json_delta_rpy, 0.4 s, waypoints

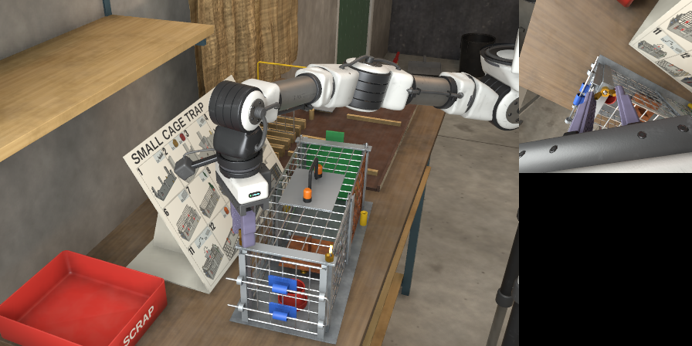R 592 578 181, 0 -1 -100, 73 -69 0, 31. Base. Camera 258 1240 732, 36 -78 -51, -91 -40 -2

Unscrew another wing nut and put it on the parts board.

{"arm": {"position": {"x": 0.4, "y": 0.5, "z": 0.0}, "rotation": {"roll": 0.1, "pitch": -0.2, "yaw": -4.3}, "grip": 0.38}}
